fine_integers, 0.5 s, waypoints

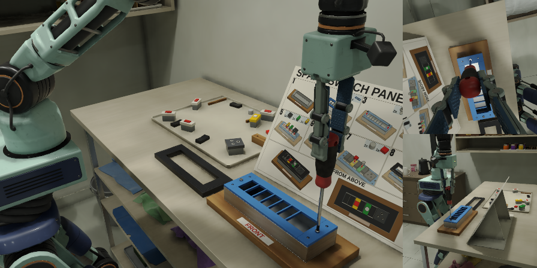R 394 -525 253, 0 0 -100, -100 -3 0, 31. Base. Camera -73 -866 545, 49 76 -44, 82 -56 -6
39405,-52531,25315,-22528,21830,22,3073,0,0,0

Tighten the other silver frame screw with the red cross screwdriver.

39201,-52608,24814,-9031,30005,31,2186,4,5,0
